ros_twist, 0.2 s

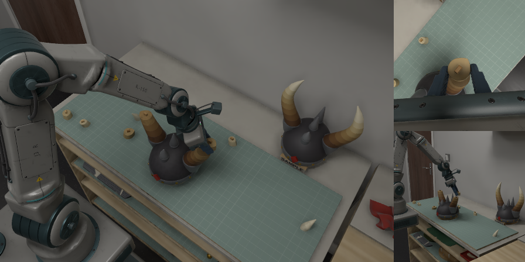R 482 -148 240, 32 -31 -90, -71 -71 -1, 37. Base. Camera 9 -441 1042, 49 34 -80, 59 -80 2

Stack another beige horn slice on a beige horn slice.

twist: {linear: {x: -0.020, y: 0.017, z: -0.004}, angular: {x: 0.15, y: -0.05, z: -0.04}}
gripper: {position: 0.027}
cmd_vel: {linear: {x: 0.000, y: 0.000}, angular: {z: 0.00}}
